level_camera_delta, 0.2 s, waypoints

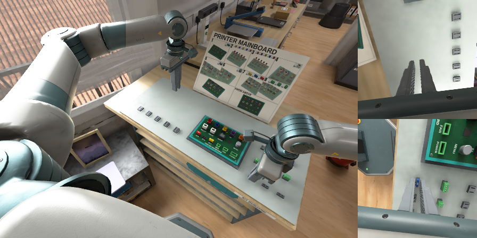R 259 543 188, 0 100 -1, 58 1 81, 13. L -13 462 565, 0 100 0, -59 0 -81, 13. Base. Camera 1422, 0 78 63, 100 0 0

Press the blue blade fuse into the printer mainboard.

R500504500501500500487 L500500500500500500500 B500500500
